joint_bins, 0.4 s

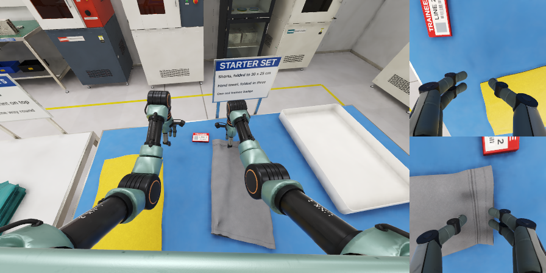R joints 42 -13 51 -9 -93 14, 623 -120 53, 1 0 -100, 100 -10 1, 38, tips 0 -28 145, 12 27 147, -12 27 146. L joints 35 -8 76 -7 -111 -5, 585 177 118, 0 0 -100, -99 12 0, 38, tips 0 28 146, 12 -27 146, -12 -27 146. Torso joints 759. Base. Head 1 51. Camera 131 2 714, 62 1 -78, 2 -100 0

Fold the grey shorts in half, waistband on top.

127 128 123 128 135 127 77 128 128 128 128 128 128 128 128 128 128 128 128 128 128 128 76 128 128 128 128 128 128 128 128 128 128 128 128 128 128 128
